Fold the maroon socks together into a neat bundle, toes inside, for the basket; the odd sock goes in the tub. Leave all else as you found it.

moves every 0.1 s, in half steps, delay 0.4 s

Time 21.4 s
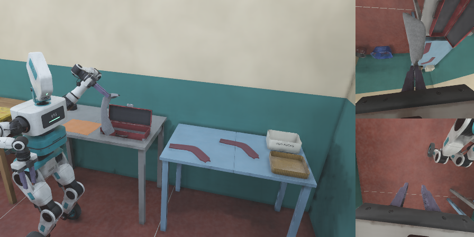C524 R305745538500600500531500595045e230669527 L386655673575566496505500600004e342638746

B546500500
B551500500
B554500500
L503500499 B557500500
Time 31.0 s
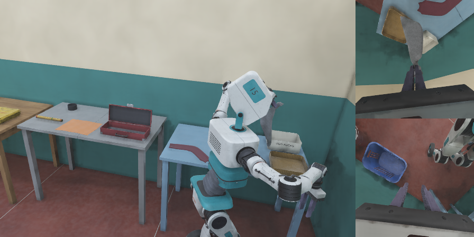C524 R677745505500600499476500597045e621669457 L676655663566566536451500587004e601638702

hold
hold
hold
hold
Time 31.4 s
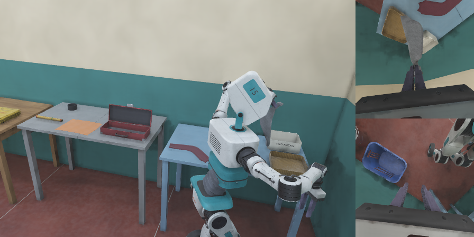C524 R677745505500600499476500597045e621669457 L676655663566566536451500587004e601638702

hold
hold
hold
hold
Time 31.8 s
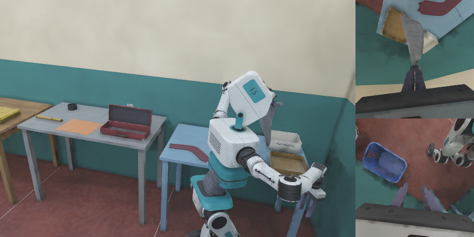C524 R677745505500600499476500597045e621669457 L676655663566566536451500587004e601638702

hold
L503500506
L509500512
L518502522501498498500
L526502531502498497500
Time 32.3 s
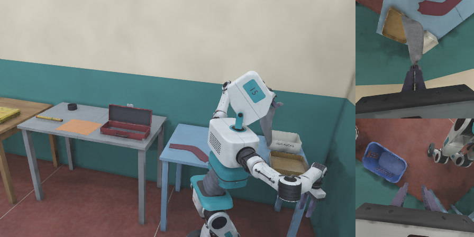C524 R677745505500600499476500597045e621669457 L676655663566566536451500587004e601638702

L534502541502498497500
L541504549502496497500
L550504557503496495500
L559504566504496493500
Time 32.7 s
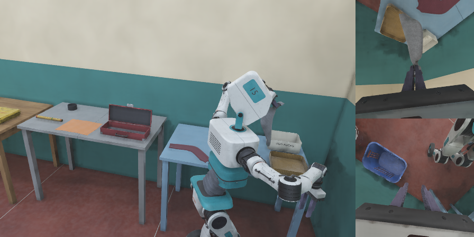C524 R677745505500600500476500597045e621669457 L679655667566565537451500587004e601639703

L563504575504496493500
L567504580504496493500
L568504583505496491500e506520510
L568504583507496492500e508516507
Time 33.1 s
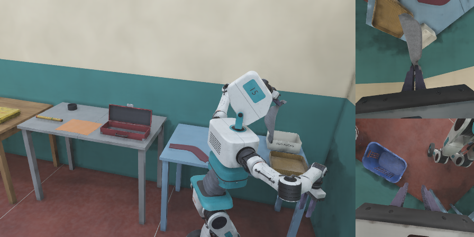C524 R677745505500600500476500597045e621669457 L689656678567563540449500586004e602643706

L569502581505496491500
L573502579505496491500
L572502580504496493500
L567502580504496493500
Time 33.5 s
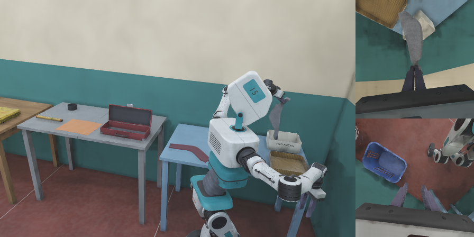C524 R677745505500600499476500597045e621669457 L704658696568558544446500584004e604649709

L565506576505496491500
L564510569505496491500
L557514561504496493500
L546520552504498493500
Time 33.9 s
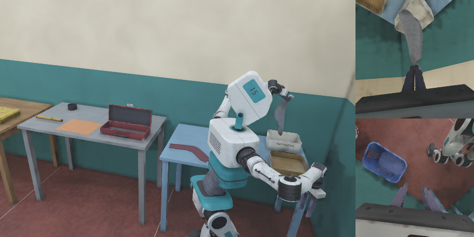C524 R677745505500600499476501597045e621669457 L720658715569554548443500582004e609652709

L536528542503498495500
L529538533502498497500
L525548521
L516558516
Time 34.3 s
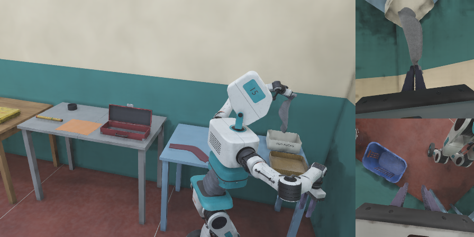C524 R677745505500600499476501597045e621669457 L733661730570550552441500580004e616655707

L507568511500500500500
L500574504498500503500
L498580499495500504500
L499584497495500504500e497520510
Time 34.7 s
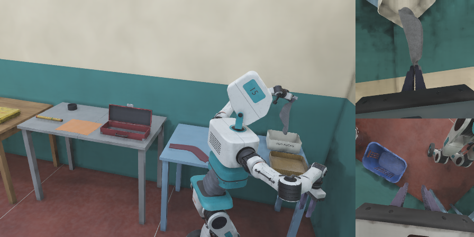C524 R677745505500600499476500597045e621669457 L739671737570548553440500580004e620660706

L499592497493500508500
L497596498492500509500
L497600498492500509500
L496600500492500509500
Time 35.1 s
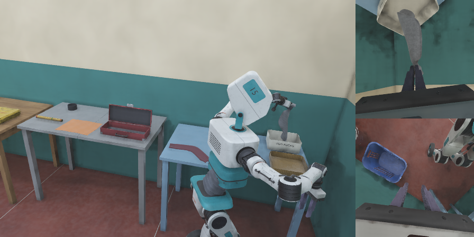C524 R677745505500600500476500597045e621669457 L739688737569550552440500580004e619666709

L494600499494500510500
L495600497494500510500
L496602495492500509500
L497600494492500509500
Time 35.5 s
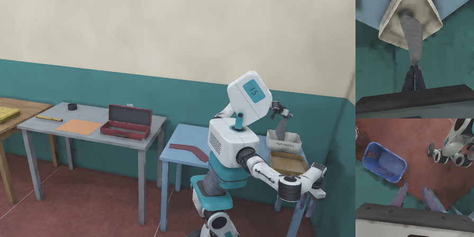C524 R677745505500600500476500597045e621669457 L738710737566557549440501580004e620672711

L493592496492500509500
L493582496493500508500
L494572499496500507500
L499562497496500507500
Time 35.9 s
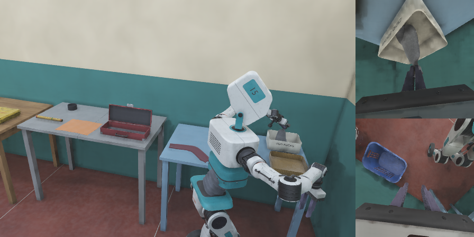C524 R677745505500600500476500597045e621669457 L737732736561565546440500580004e622679711

L499552497495500504500
L499542497496500502500
L497528501498500503500
L500518500
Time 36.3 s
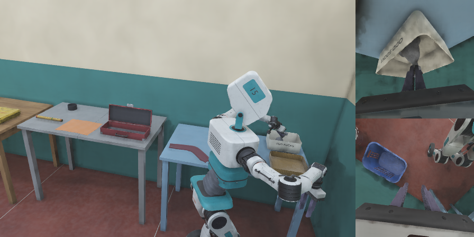C524 R677745505500600499476501597045e621669457 L736750736557570543439500580004e624686709

hold
L500502500
L498500503
hold
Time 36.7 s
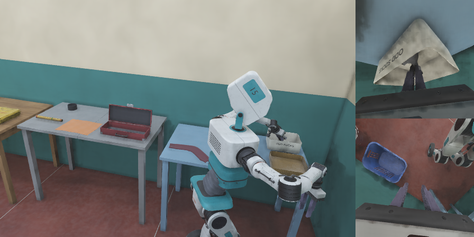C524 R677745505500600499476501597045e621669457 L736758736555573541439500580004e626690708

hold
L501500498
hold
L501500498500500500540
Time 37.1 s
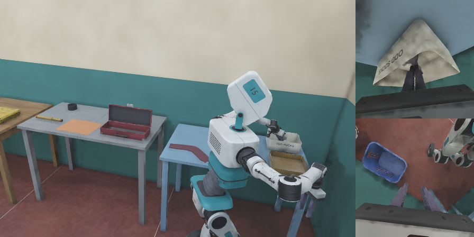C524 R677745505500600499476501597045e621669457 L736759736555573541440500580004e627691708

L499500502500500500540
L499500502500500500540
L500500500500500500528
L501500498
hold
L498494499
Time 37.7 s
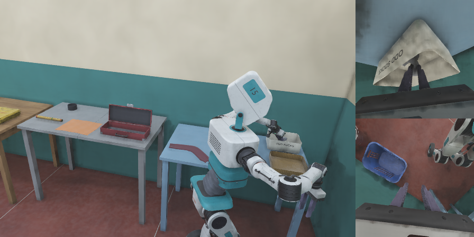C524 R677745505500600499476500597045e621669457 L736759736555573541440500580017e627691708

L495482497
L488462493
L480440486
L476426482e471454518
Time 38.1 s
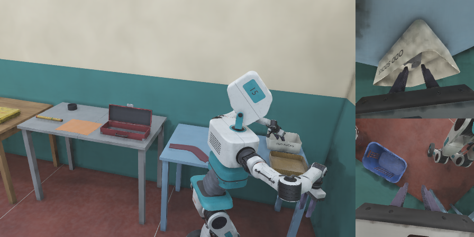C524 R677745505500600499476500597045e621669457 L736759735555573541440500580045e627691707

L473420482e472454516
L473424480499500502500
L467432477497502505500
L466450471496506511500
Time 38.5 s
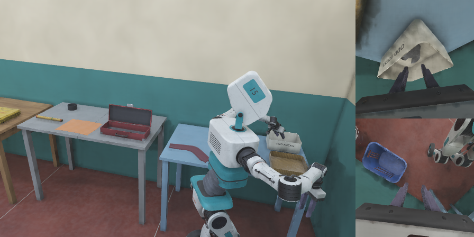C524 R677745505500600499476500597045e621669457 L733749733555572541440500580045e623686710

L467476465492508518500
L469498457489512524500
L465512452487516527500
L460516454486516529500
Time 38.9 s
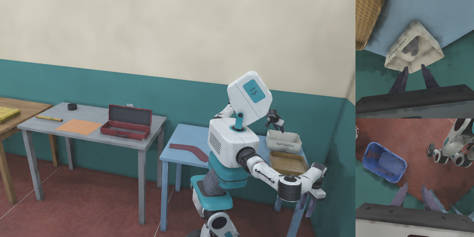C524 R677745505500600500476500597045e621669457 L726732728554574540441500580045e617678714

L461516455485516530500
L461516455485516530500
L461516452488516530500
L461514452488516530500
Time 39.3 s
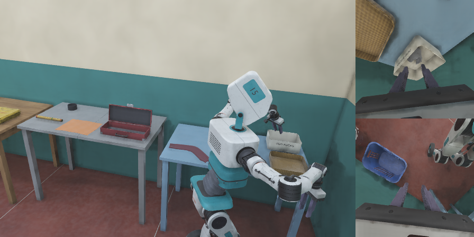C524 R677745505500600500476500597045e621669457 L718732719543586528450497586045e615675714

L461514452486516529500
L461514455486514529500
L462512457486514529500
L468508463489512524500
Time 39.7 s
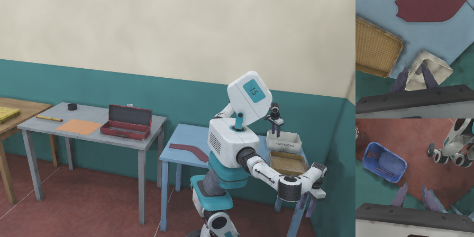C524 R677745505500600499476501597045e621669457 L709735709525596514462496592045e618674712

L477506475493508517500
L486504488497504510500
L496502495498502503500
hold
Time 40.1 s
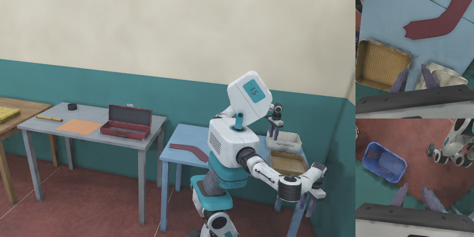C524 R677745505500600499476501597045e621669457 L701738699505600502473499596045e623674709

L500500500
hold
hold
R501502503502502501500
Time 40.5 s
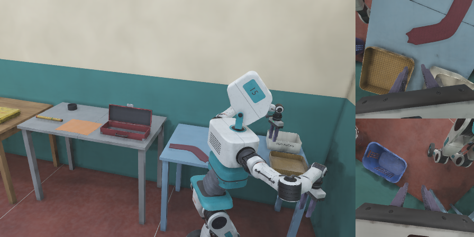C524 R677745505500600499476500597045e621669457 L699738696499600499476500597045e625675707

R505504507504506500500
R508508514507510500500e507528495
R511512520511514502500
R515514527512516503500e516540496
R518516533514520504500e522546499
R520516541518524505500e527552502
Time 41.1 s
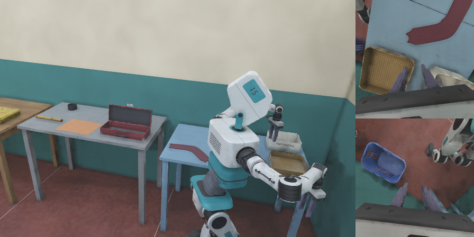C524 R678745506500600501478499598045e621669456 L699738696499600499476500597045e625675707

R520518549519524506500e531558502
R524518558520524509500e534566508
R526518568519526511500e545562514
R526518579518526513500e554562526
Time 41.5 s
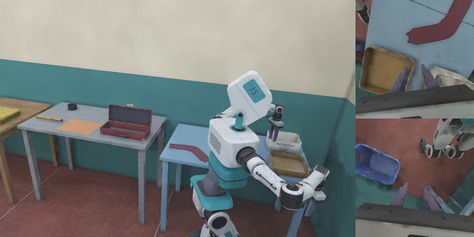C524 R681748512499599511491489599045e625679455 L699739696499600500476500597045e625675707

R526512591519522515500e562564536
R524510599517520519500e567556543
R522504607512520519500e571548553
R518498614510518519500e574538561
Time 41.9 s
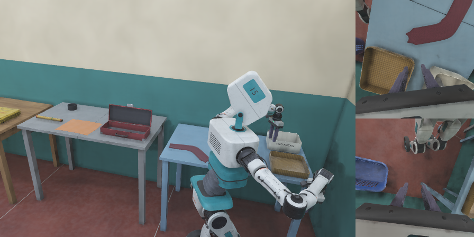C524 R686752525495596526512475596045e633693458 L699738696499600500476500597045e625675707

R511494617505516519500e576530572
R506490621502514517500e576520581
R500486620497512517500e575506587
R493480616492510514500e570494591
